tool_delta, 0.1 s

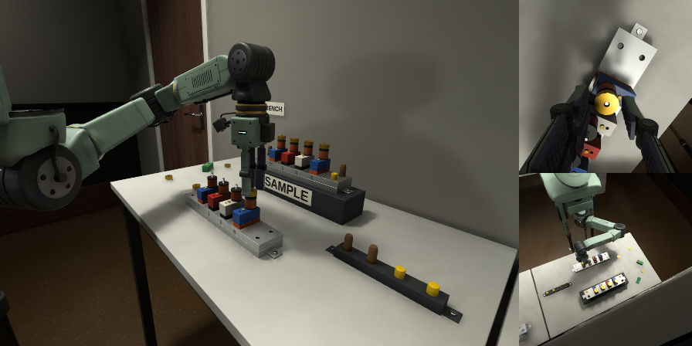R -16 202 528, 0 100 -1, -38 -1 -93, 36. Base. Camera 1175, 0 32 95, 100 -1 0

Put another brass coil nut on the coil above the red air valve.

R485490476500500481505 B500500500
